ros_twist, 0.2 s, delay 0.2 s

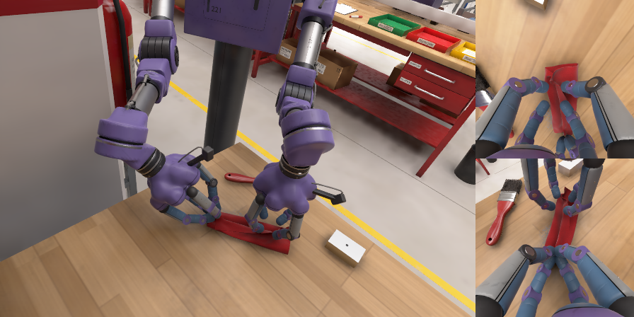R 699 99 939, -14 69 -70, 79 -35 -50, 4, tips 0 -11 179, 11 0 180, 1 12 180, -11 1 179. L 689 243 936, 0 -1 -100, 79 61 -1, 39, tips 0 30 179, 29 0 179, 0 -29 179, -29 0 178. Camera 1151 152 1506, -76 -3 -65, -18 97 16

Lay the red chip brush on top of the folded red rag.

right_twist: {linear: {x: 0.000, y: 0.000, z: 0.000}, angular: {x: 0.00, y: 0.00, z: 0.00}}
right_gripper: {position: 0.000}
right_thumb: {thumb_x: 0.000, thumb_y: 0.000, thumb_z: 0.000}
right_index: {index_x: 0.000, index_y: 0.000, index_z: 0.000}
right_middle: {middle_x: 0.000, middle_y: 0.000, middle_z: 0.000}
right_ring: {ring_x: -0.005, ring_y: -0.001, ring_z: 0.000}
left_twist: {linear: {x: 0.007, y: -0.006, z: 0.008}, angular: {x: -0.56, y: 0.01, z: 0.00}}
left_gripper: {position: 0.068}
left_thumb: {thumb_x: 0.000, thumb_y: 0.000, thumb_z: 0.000}
left_index: {index_x: 0.000, index_y: 0.000, index_z: 0.000}
left_middle: {middle_x: 0.000, middle_y: 0.000, middle_z: 0.000}
left_ring: {ring_x: 0.000, ring_y: 0.000, ring_z: 0.000}
